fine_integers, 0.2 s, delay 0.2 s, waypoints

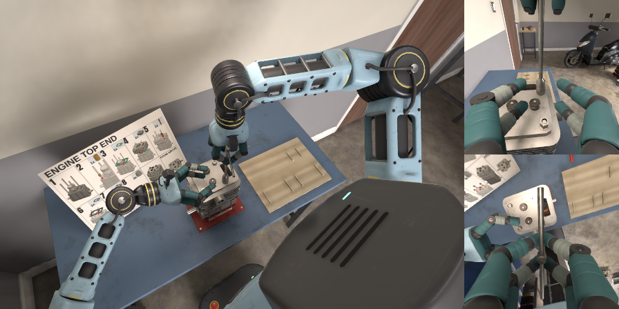R 391 -68 409, 0 0 -100, -34 -94 0, 0, tips 19 -3 129, 19 5 131, -19 5 130, -19 -4 131. L 401 -7 301, -14 -96 -26, -99 14 0, 40, tips 18 28 131, 19 -28 131, -19 -28 131, -19 28 131. Base. Camera 122 120 923, 43 -32 -84, -53 -85 6
39149,-6790,40855,30903,-5440,-20,0,1910,-338,12851,1857,456,13115,-1857,452,13048,-1857,-395,13084,40124,-699,30127,12797,-14718,9833,4001,1833,2788,13125,1857,-2833,13132,-1857,-2775,13093,-1857,2807,13082,0,0,0

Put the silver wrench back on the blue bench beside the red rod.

39250,-6839,41711,30903,-5441,-16,0,1806,3046,9866,1857,-4315,7120,-1857,-4206,7198,-1857,4299,7121,40130,-723,30127,12791,-14712,9838,3959,1832,2767,13120,1857,-2844,13125,-1857,-2786,13086,-1857,2818,13075,9,27,1
